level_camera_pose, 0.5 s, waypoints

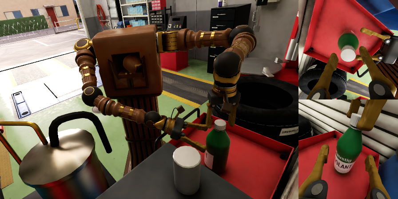R 155 471 476, 91 26 -32, -33 0 -94, 100. L 203 390 460, 0 100 0, -100 0 1, 60. Camera 1395, -6 51 86, 99 12 0
R539618369591526468467500406100 L551597365500600500400500501060

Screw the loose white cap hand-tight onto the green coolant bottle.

R523613375591526468467500406100 L549579375506597475400506500060
